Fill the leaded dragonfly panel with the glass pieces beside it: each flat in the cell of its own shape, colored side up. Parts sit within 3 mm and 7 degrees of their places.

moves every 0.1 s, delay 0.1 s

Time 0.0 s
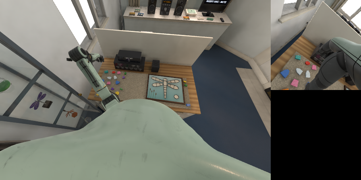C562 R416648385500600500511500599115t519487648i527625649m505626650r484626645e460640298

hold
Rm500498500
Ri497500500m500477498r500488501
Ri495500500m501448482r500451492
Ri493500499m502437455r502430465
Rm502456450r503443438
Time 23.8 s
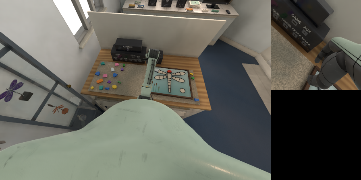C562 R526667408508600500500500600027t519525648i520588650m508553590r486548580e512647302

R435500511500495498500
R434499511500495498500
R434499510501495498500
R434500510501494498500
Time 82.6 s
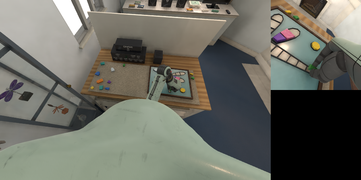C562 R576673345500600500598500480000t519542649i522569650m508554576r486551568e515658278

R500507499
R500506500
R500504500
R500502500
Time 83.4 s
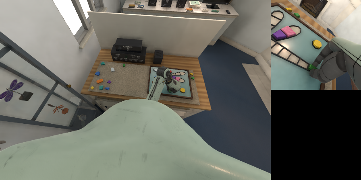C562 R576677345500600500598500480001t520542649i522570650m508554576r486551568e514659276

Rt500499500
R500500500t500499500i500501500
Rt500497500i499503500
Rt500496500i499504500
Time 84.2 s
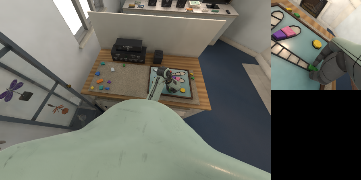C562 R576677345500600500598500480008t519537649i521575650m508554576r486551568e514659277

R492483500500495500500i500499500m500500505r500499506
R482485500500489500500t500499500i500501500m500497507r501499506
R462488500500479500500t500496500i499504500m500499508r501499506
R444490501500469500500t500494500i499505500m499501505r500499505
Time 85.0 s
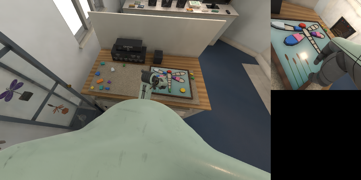C562 R546667345501600500593499537016t519532649i520581651m508552588r486549579e504663263

R431500501499471502500
R431500500499472502500
R432501500500474502500
R431500501500477502500
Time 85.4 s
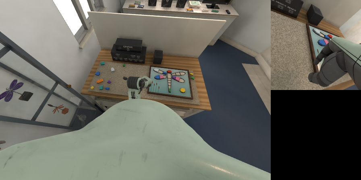C562 R512667345502600500564499577016t519531649i520581651m508552590r487548580e500664253

R431500501500479502500
R431500501500480502500
R431501501500482502500
R431501500499485502500
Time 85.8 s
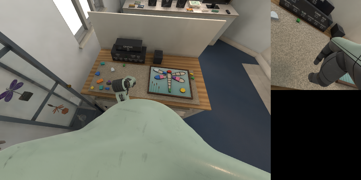C562 R485666345502600500540499592016t519531649i520581651m508552590r487548580e498664252

R431501500499487502500
R432502501500489502500
R436505501500491501500
R443509501500493501500
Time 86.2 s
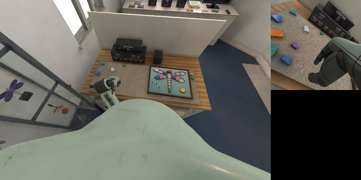C562 R452667345501600501519499598016t519531649i520581651m508552590r487548580e492663259

R461511501500496502500
R479511500
R492507500
hold
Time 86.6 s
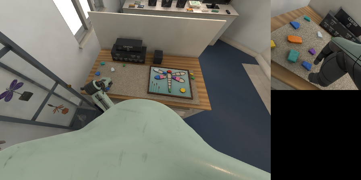C562 R437672345501600500514500599016t519531649i520581651m508552590r487548580e486662262

hold
hold
R497503507500499500500
R494506512
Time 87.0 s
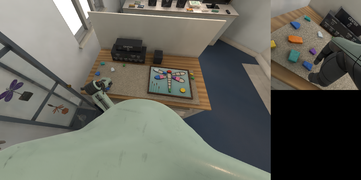C562 R437672345500600500514500599016t519531649i520581651m508552590r487548580e486662262

R494510512
R496513510
R498513506
R500512502t500502500i500496500
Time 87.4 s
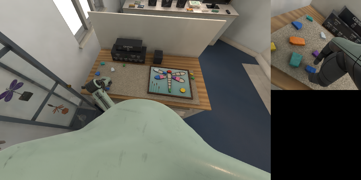C562 R435677350500600500513500599016t519531649i520581651m508552590r487548580e485661263

R500510499t500506500i501493500
R500506499t500509500i501493500
R500503500t500505500i501493500
Ri501494500
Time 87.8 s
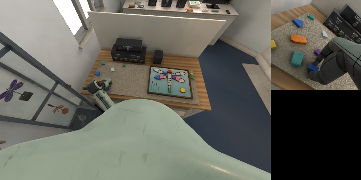C562 R434680350500600501513499599008t519536649i521576651m508552590r487548580e486662262

Rt501503499i501494498m500500499r500500499
R500502499t501508498i501491497m500500497r500500497
R500498499t501511497i502489496m500500496r500500496
R500492499m500500496r500500496
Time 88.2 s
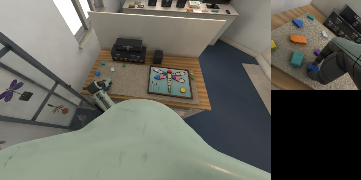C562 R434680350500600501513499599006t519538649i521573651m508553588r487548578e486662262

R500483500m500500496r500500497
R500478500t501507498i501493498m500500496r500500497
R500485500t501505499i500494499m500500496r500500497
Rm500500497r500501497
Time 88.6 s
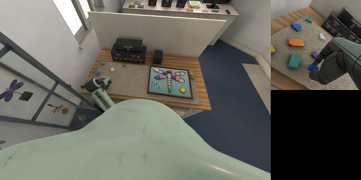C562 R434674350500600501513499599006t519538649i522573650m508553583r487548574e484661264

Rt501506499
Ri501494498
R501499500
R508494502
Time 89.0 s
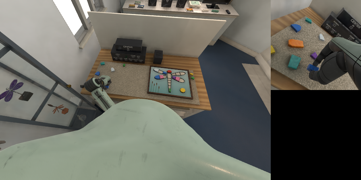C562 R434673350500600500513500599007t519537649i521573651m508553580r487549571e484661265

R517489504500499500500
R535488509499498500500
R552490513499498500500t501507498r500501501
R560494515500498500500
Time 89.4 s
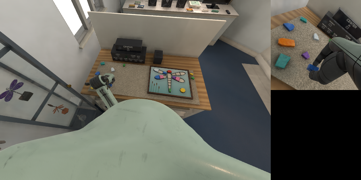C562 R443669352500600500512500599007t519537649i521573651m508553580r487549571e486661266

R559497515501498500500t501509498i501492498r500501500
R558499514500498499500t501509498i501491498m500501498r500501498
R558499514500497499500t501510497i501490497m500501497r500501497
R558500514t501511497i502489497r500501497
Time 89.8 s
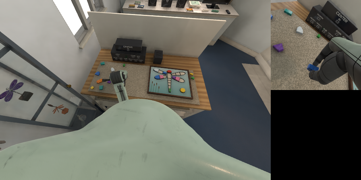C562 R469667359500600500508501600006t519538649i521573651m508553580r487551571e494662265

R559500515501498500500m500500498
R559500515501498499500m500500498
R560500515500498499500r500500499
R561500515500498499500
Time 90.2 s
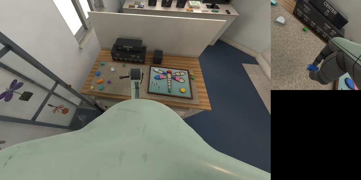C562 R495667366499600500504500600006t519538649i521573651m508554577r486552568e500662267

R563500516500498499500
R563500516501498499500
R564500516501498499500
R564500516500497500500
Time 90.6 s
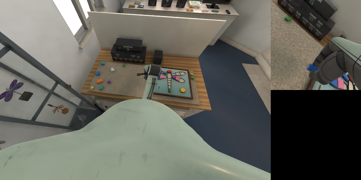C562 R523667373500600500500500600006t519538649i522573651m508554576r487552567e509660275

R564499516500497499500
R564499516501498499500
R564500516501498499500
R563500515500498499500
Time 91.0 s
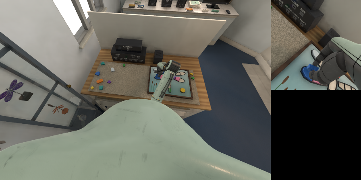C562 R555667381499600500495500600006t519538649i522573651m508554576r487552567e523654285

R564501516500498499500
R562503516501498499500
R556506515501498499500
R546509512501498499500
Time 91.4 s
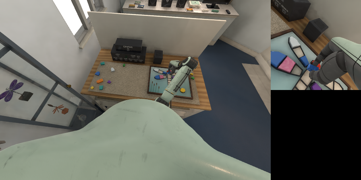C562 R583669388499600500491500600006t519538649i522573651m508554576r487552567e539643295

R529510508
R514510504t502512497
R504506502500500499500
Rt502511497
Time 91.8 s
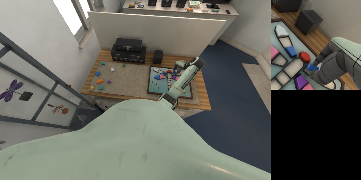C562 R595673391499600500489500599006t519538649i521573651m508554576r487552567e548636299

Rt502507499i501493498
Rt502505499i500494498m500500502r500499501
R499500500m500499503r500499503
Rt501506498m500499503
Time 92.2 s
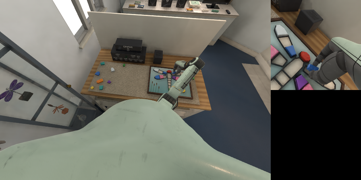C562 R595673391500600500489500599007t520537649i521573651m508554577r487551568e548636299

R499500500m500500502r500499502
hold
hold
R500503499500498500500
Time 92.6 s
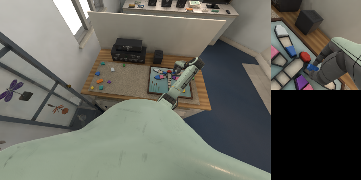C562 R595673391500600500489500599007t520537649i521573651m508553579r487550571e548636299

R500506499500496500500
R500507499500497500500
R500507500
R500506500
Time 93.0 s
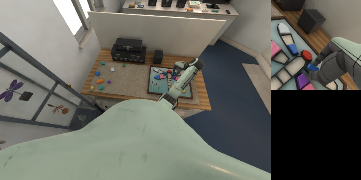C562 R595675391500600500486500599007t520537649i521573651m508553579r487550571e548636299

R500504500t500506499m500500501r500500501
R500503500
Rt500505499i501496499
Rt500502500i500499500
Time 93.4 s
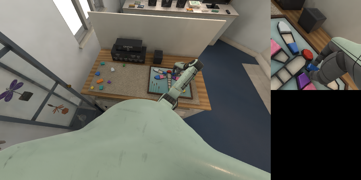C562 R595677391500600500486500599007t520537649i521573650m508553580r487550571e548636299

Rt501500500i500501500m500500499r500500499
R500500500t501499500
R500500500t500499500i500501500
Rt500499500i500501500
Rt500497500i499503500
Ri499504500
Rm500500501r500500501
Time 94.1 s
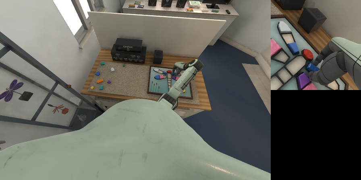C562 R595677391500600500486500599012t520534649i521576651m508553579r487550571e548636299

Ri500502500m500500502r500499503
Rm500500502
Rt500499500m500500502
R501500500
hold
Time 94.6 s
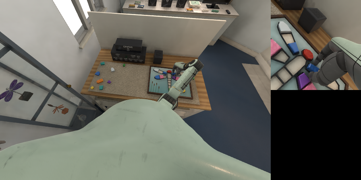C562 R595677391500600500486500599014t520533649i521579651m508553581r487549573e548636299

hold
R500499499
Rt499502500i500496500m499499508r500500506
Rt499505500i500493500
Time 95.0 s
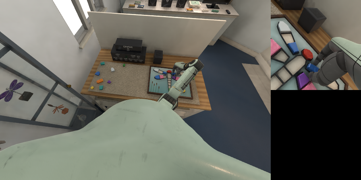C562 R595677391500600500486500599014t520533649i521579651m508553583r487549574e548636299

R500501500i501492500r500500505
Rt500505500m500501501
Rt500502499i501495498
Rt501506498i501492497m500500498r500500498
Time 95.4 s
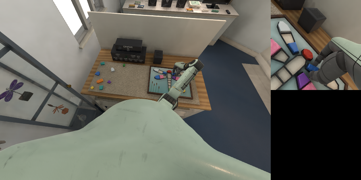C562 R595677391500600500486500599008t519536649i521574651m508552590r487549580e548636299

Rt501507498i501491497m500500496r500500496
R500500499t501509498i501491498
R501499499t501510497i502490497m500500496r500500496
R501500500t501511497i502489497m500500496r500500497
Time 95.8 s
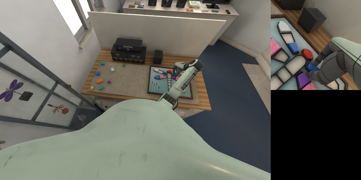C562 R595677390500600500486500599007t520537649i521573651m508553586r487549576e548636299

R501502500i502488496m500500496r500500497
Rm500500496r500501497
R500502500500499500500t500508498i501491497m500500498r500500498
R500501500t500503499i500497499m500500501r500500501
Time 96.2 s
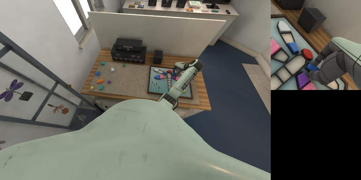C562 R595677391500600500485500599006t520537648i521572650m508553581r487549572e548636299

R500500499500500500500t500499500i500501500m500500502
Rm500500502
R500500500t500499500i500501500
Rt500499500
Rt500497500i500503500
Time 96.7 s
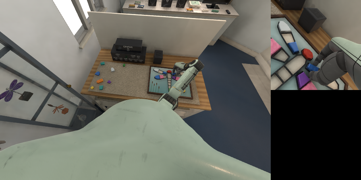C562 R595677390500600500485500599009t520536649i521574651m508553583r487549573e548636298

Rt500497500i500504500
hold
R500498500t500499500
R500491500i499500500
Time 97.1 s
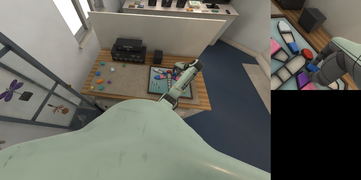C562 R595677390500600500485500599013t520534648i521578650m508553583r487549573e548636298

R499484500r500500501
R492483502t500501500i499501500m500500502r500499502
R482485504t500499500i500502500m500500503r500499504
R463488507500499500500t500496500i499505499r500500504
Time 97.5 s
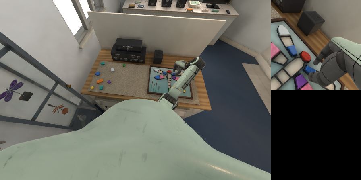C562 R594671391500600500485500599014t520533648i521578651m508553583r487549574e548635299

R445490510500498500500t500493500i499507499m500500503r500500503
R436494512499498500500i499505500m500500503r500500502
R434498513499498500500
R433500512500498501500m500500502r500500501
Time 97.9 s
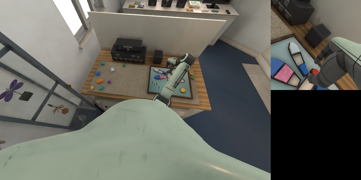C562 R573667395501600500483500599023t519527648i520585650m508553588r487548579e537641300

R434500512500498501500
R434500513500498501500
R433500513500498501500
R433499513500498500500
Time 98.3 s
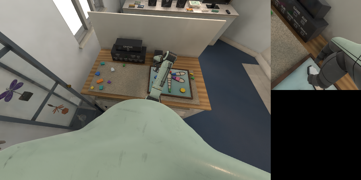C562 R547667399500600500481500598024t519527648i520586650m508553589r487548579e523646300

R434500512500498500500
R434500512500498501500
R434499512500498501500
R434499513500498500500
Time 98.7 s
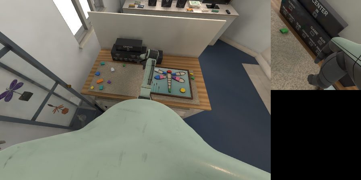C562 R513667406500600500478500598024t519527648i520586650m508553589r487548579e511647301

R433500513500498500500
R433500512501498501500
R434499512501498501500
R434499513501498501500
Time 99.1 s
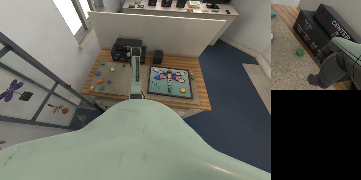C562 R483667411500600499475501597024t519527648i520586650m508553589r487548579e499645305

R434499513501498500500
R434499512501498500500
R434500512500498501500
R434500513500498501500
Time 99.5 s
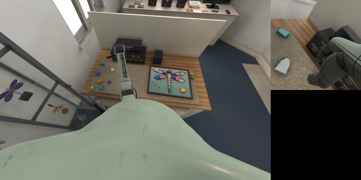C562 R458666416501600500473501596024t519527648i520586650m508553589r487548580e485639311

R435501513501498500500
R439505512502498500500
R446509510501498501500
R463510507
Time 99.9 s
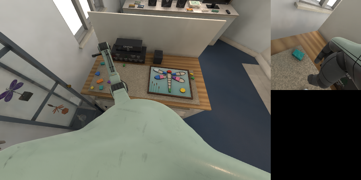C562 R428667421501600499470501595024t519527648i520586650m508553589r487548580e471629317

R482510504
R495507502
hold
hold
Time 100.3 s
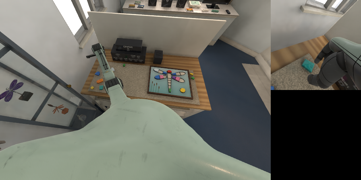C562 R414672424500600499468501595024t519526648i520586650m508553589r487548580e465623320

hold
hold
hold
hold
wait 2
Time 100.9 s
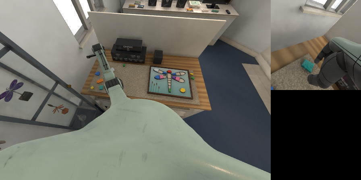C562 R414672424500600500468500595024t519526648i520586650m508553589r487548580e465623320

R496502505
R491505509
R490509509
R492513507501499500500
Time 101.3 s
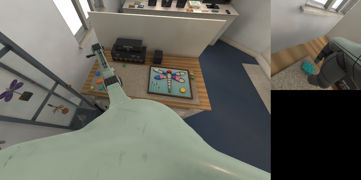C562 R412673426500600499468501595024t519526648i520586650m508553589r487548580e464620322

R495514504
R498513501t500501500i500497500
R500510500t500505500i501494500
R501506500t500508500i501494500
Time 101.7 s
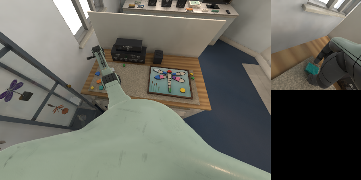C562 R410679428500600500468500595023t519527648i520586650m508553589r487548580e462616324

Rt500510500i501494500
Rt500497500i500494500
Rt500499500i500496499
Rt500504499i500493498m500500499r500500499
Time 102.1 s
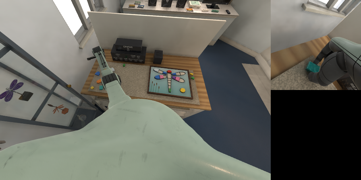C562 R410680428500600501468499595016t519531649i520580651m508553589r487548580e462616324

R500497499t501510498i501491497m500500496r500500496
R500491499t501511498i502490498
R500482500m500500496r500500496
R500478500i501490498m500500496r500500497
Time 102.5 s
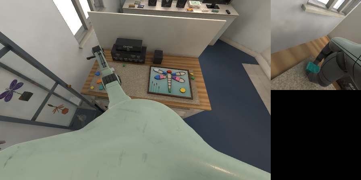C562 R410678428500600500468500595014t520532649i521578650m508553586r487548576e463617323

R500485501m500500496r500500497
Rm500500496r500501497
R500500500
Rm500500496r500501497
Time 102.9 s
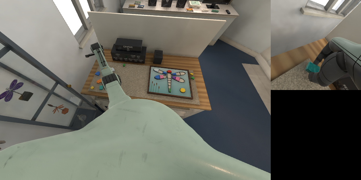C562 R410673428500600500468500595014t520532649i520578650m508553581r487549572e463617324

R501498499
R507493498500498500500m500500497r500501497
R516489497500494500500
R531489494500489500500
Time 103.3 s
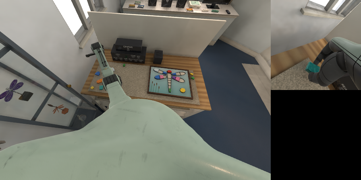C562 R412671427500600500465500594014t520532649i520578650m508553577r487550568e464618323

R544491490499484500500m500501499r500502499
R554494488499480500500
R560496487499478500500
R563499487499477500500
